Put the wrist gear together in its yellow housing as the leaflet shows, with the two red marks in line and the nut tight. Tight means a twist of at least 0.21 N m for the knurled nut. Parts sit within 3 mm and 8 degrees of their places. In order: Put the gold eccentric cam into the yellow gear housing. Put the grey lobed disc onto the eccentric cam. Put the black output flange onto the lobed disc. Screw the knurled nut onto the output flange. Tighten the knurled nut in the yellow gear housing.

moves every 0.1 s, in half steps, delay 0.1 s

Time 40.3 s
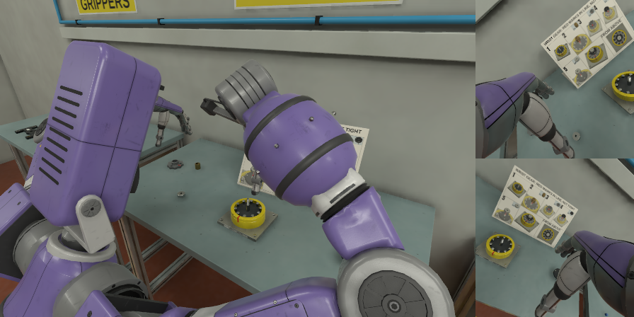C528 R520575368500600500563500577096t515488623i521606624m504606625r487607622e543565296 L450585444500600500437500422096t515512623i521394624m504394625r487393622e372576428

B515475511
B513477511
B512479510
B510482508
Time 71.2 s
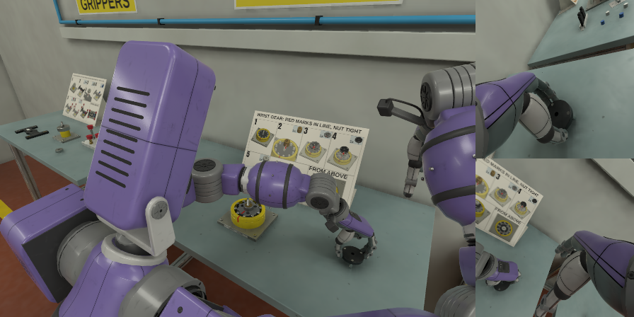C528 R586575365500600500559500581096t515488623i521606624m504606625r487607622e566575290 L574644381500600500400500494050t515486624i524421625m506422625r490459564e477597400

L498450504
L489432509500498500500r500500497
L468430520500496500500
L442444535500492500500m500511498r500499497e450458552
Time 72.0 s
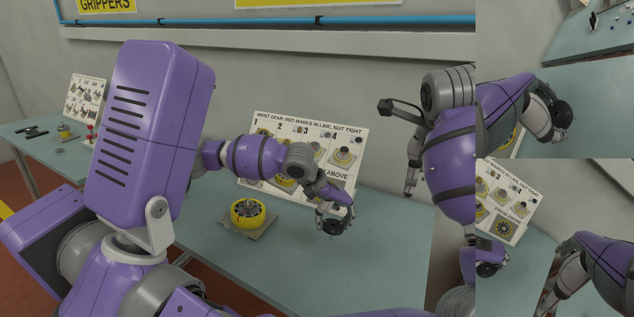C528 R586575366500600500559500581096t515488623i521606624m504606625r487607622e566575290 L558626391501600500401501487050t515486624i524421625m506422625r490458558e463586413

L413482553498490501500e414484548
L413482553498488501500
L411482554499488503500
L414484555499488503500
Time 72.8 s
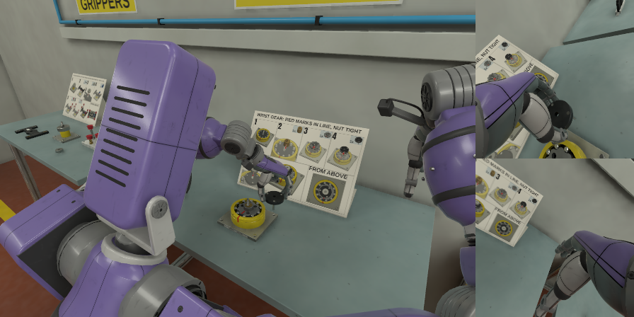C528 R586575366500600500559500581096t515488623i521606624m504606625r487607622e566575290 L521619415501600500405501470050t515486624i524421625m506422625r490458556e426583430

L427508545498492501500
L452530529500494500500
L476542515501496502500
L493536504
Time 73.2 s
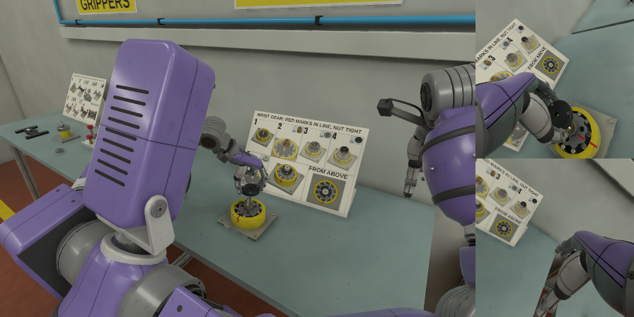C528 R586575366500600500559500581096t515488623i521606624m504606625r487607622e566575290 L506621424501600500407501464049t515486624i524421625m506422625r490458556e410586431

L498524501
hold
L500502500
hold
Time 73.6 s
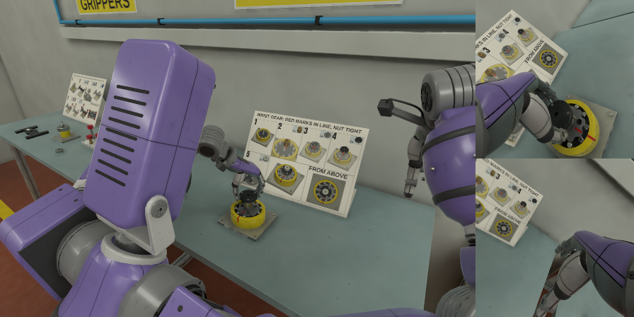C528 R586575366500600500559500581096t515488623i521606624m504606625r487607622e566575290 L505626425500600500407500463049t515486624i524421625m506422625r490458556e409588431

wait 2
L498502501500502500500
L498506501500504500500
L500508500
L500508500
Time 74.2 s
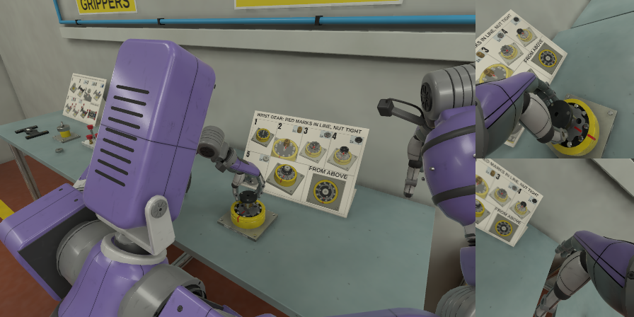C528 R586575366500600500559500581096t515488623i521606624m504606625r487607622e566575290 L505627425500600500406500465049t515486624i524421625m506422625r490458556e409589432

L500510500
L500510500
L500510500e496498500
L500508500
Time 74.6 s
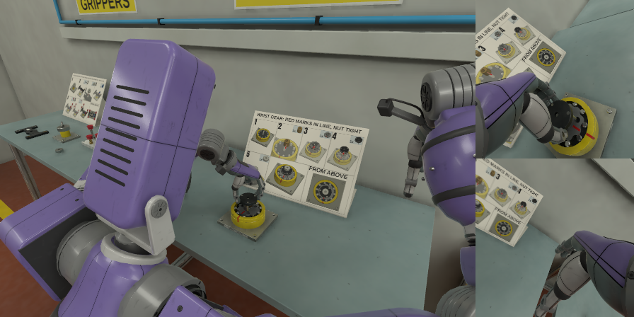C528 R586575366500600500559500581096t515488623i521606624m504606625r487607622e566575290 L505629425500600500406500465050t515486624i524421625m506422625r490458556e409590432

L500508500
L500508500
L500510500
L500510500
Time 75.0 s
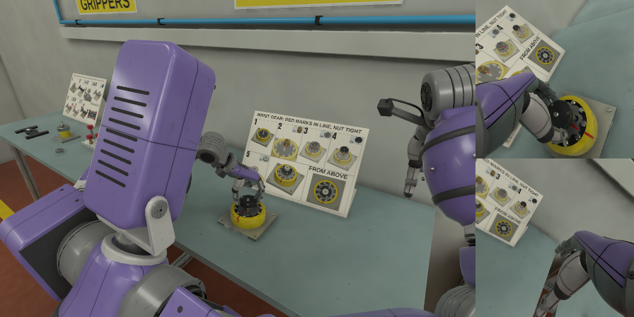C528 R586575365500600500559500581096t515488623i521606624m504606625r487607622e566575290 L505632425500600500406500465049t515486624i524421625m506422625r490458556e408590432

L500510500
L500508500
hold
hold
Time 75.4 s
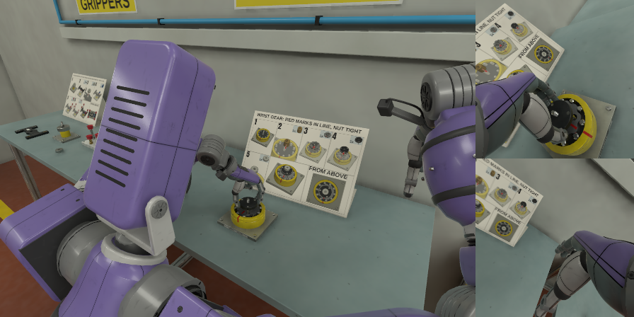C528 R586575365500600500559500581096t515488623i521606624m504606625r487607622e566575290 L505633425500600500406500465049t515486624i524421625m506422625r490458556e408591432

L500500500t501482498i499510499m501509498r500499500
Lt500493500i500504500m500503500
Lt500501500i500499500m500499500r500501500
Lt500501500r500501500
Lt500501500i500498500m500498500
Lt500502500i500498500m500498500
Lt500504500i500495500m500494500r500500501
Lt500506500i500494500m500493500r500501505
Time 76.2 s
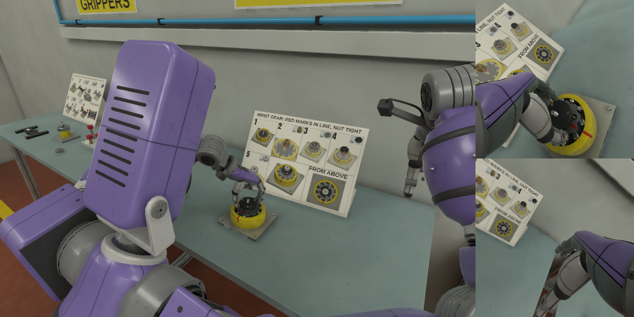C528 R586575365500600500559500581096t515488623i521606624m504606625r487607622e566575290 L505633425500600500406500465056t514489625i524418625m506419626r490458556e408591432

Lt500504500r500502507
Lr500502506
L500486500t501500500r500501505
L500468500
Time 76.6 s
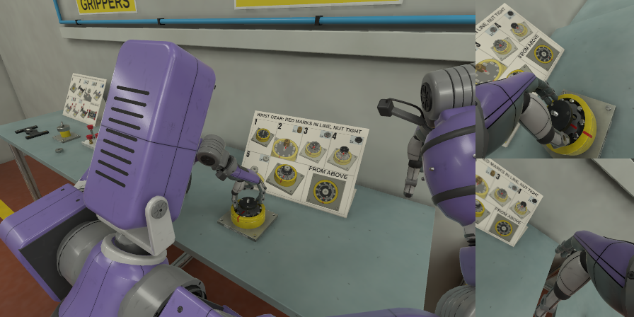C528 R586575365500600500559500581096t515488623i521606624m504606625r487607622e566575290 L505633425500600500406500465066t514494625i524413625m506413626r490460563e408591432

L493448504500496500500r500500502
L482436509500490500500t500499500i500501500m500501500r500500502
L458450523500474500500t500494500i500505500m500505500e465474493
L431480537500458500500t500490500e443486491
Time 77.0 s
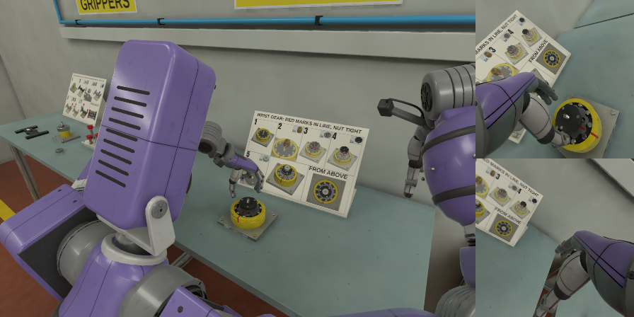C528 R586575365500600500559500581096t515488623i521606624m504606625r487607622e566575290 L502622426500600500409500459065t515493625i524413625m506413626r490460566e407587431

L415504545500450500500t500496500i500505500m500505500e430502489
L410516548500448500500t500496500i500505500m500505500e431508486
L412518547500448500500t500501500i500501500m500501500e438508484
L413518546498450501500t500494499i500503500m500503499r500499499e445510482
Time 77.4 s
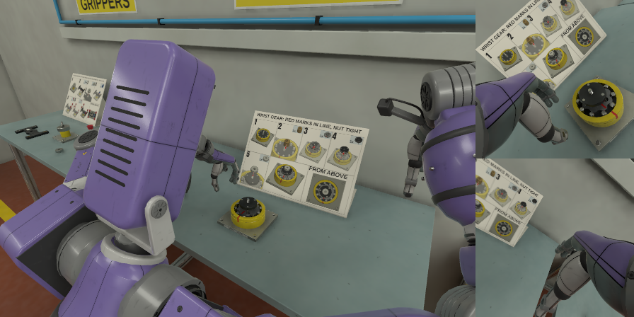C528 R586574366500600500559500581096t515488623i521606624m504606625r487607622e566575290 L484623436501600500429501429051t515486625i524420625m506420626r490460566e394587429

L413518546499448503500t500498500m500502500e447512483
L413518546501448502500t500495500i500504500m500504500e451510481
L413520546501448502500t500501500i500501500m501500500
L412520547500448500500i500501500m500501500r500500501
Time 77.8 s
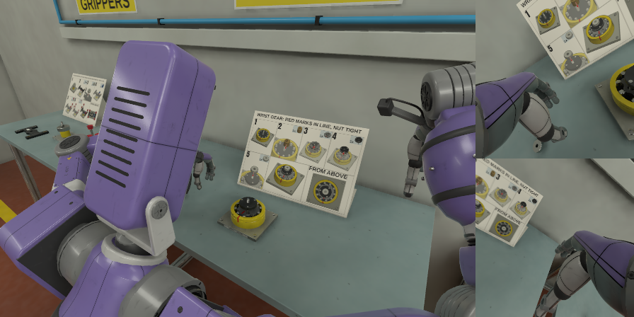C528 R586575365500600500559500581096t515488623i521606624m504606625r487607622e566575290 L466627446501600500461500408045t515483624i524423625m506423625r490459565e382589425

L413522546498450501500t500501500
L415526545499450503500
L433534536501460502500
L458544523501474502500
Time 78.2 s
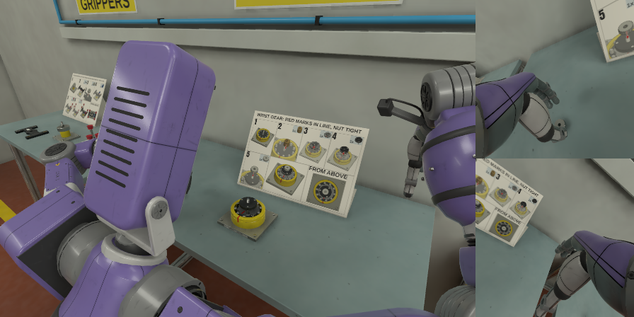C528 R586575365500600500559500581096t515488623i521606624m504606625r487607622e566575290 L448632456500600500497500400046t515484624i524423625m506423625r490459566e373593420

L478542511501488502500
L493532504
L500518500500500500500
L502508499
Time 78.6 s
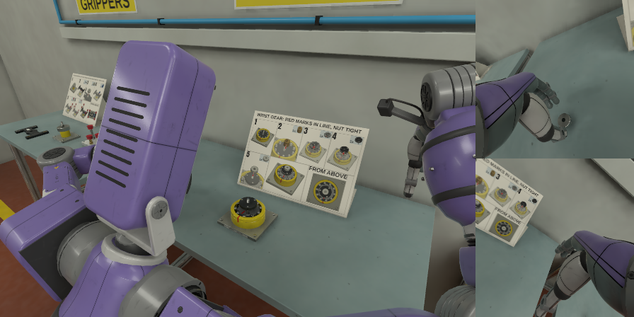C528 R586575365500600500559500581096t515488623i521606624m504606625r487607622e566575290 L443640458500600500505500400045t515483624i524423625m506423625r490459566e370596419

hold
hold
L497514502t500499500i500501500m500501500
L495528503t500495500i500505500m500505500
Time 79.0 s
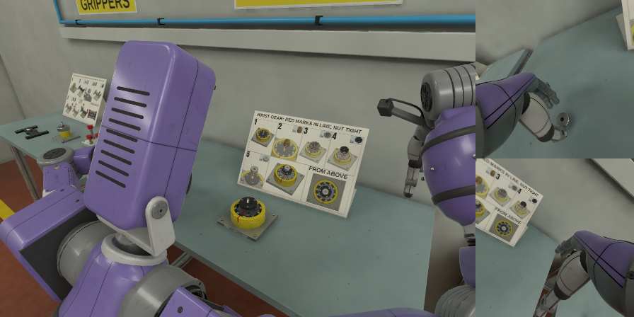C528 R586575365500600500559500581096t515488623i521606624m504606625r487607622e566575290 L444640458500600500505500400045t515483624i524423625m506423625r490459566e370596419

L495532503
L499526503i500502500m500502500r500500499
L500520500t500499500i500502500m500502500
L500512500t500496500i500505500m500505500
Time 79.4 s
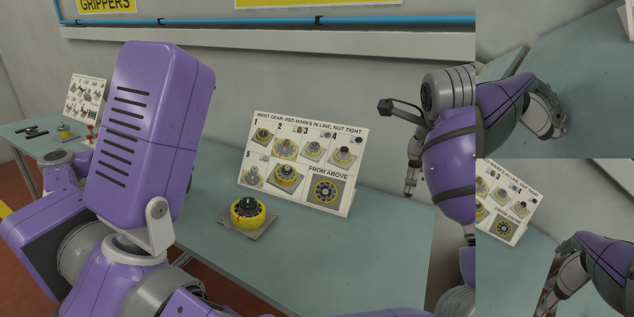C528 R586575365500600500559500581096t515488623i521606624m504606625r487607622e566575290 L443647459500600500505500400037t515479624i524427625m506427625r490459566e369598419

L500506500
L500504500t500496500i500505500m500505500r500500501e500494500
Lt500496500i500505500m500504500
Lt500496500
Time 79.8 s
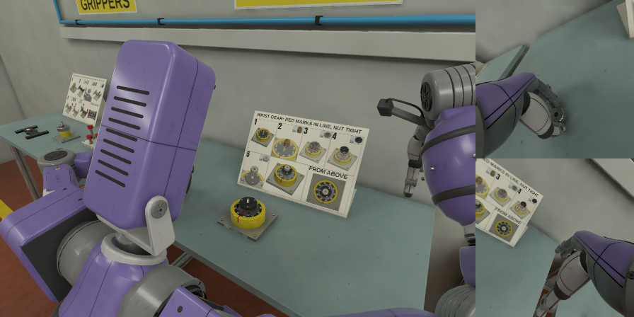C528 R586574366500600500559500581096t515488623i521606624m504606625r487607622e566575290 L443648458500600500505500400028t515476624i524433625m506433625r490459566e369598419

Lt500499500i500501500m500501500
Lt500493498i499503499m500503499r500500498
L500496500t501486496i499506498m500506497r500500497
L500478500t501483495i499508498m500507497
L503456498m500507497r500500497
